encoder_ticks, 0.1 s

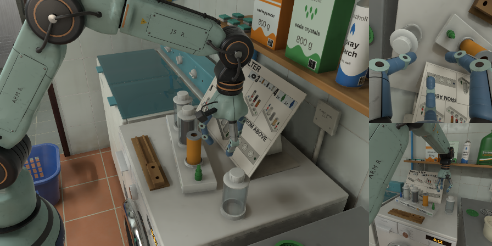R joints 14 17 83 3 71 -97, 491 -121 184, 0 1 -100, 15 99 1, 56, tips 0 -36 146, 31 18 146, -31 18 146. Torso joints 205. Base. Camera 169 -694 659, 29 79 -54, 94 -35 0
2211,2242,2987,2082,2852,948,56,0,-36,146,31,18,146,-31,18,146,205,0,0,2048

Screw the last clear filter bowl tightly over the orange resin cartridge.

2239,2256,2976,2087,2846,669,56,0,-36,146,32,18,146,-32,19,146,205,0,0,2048
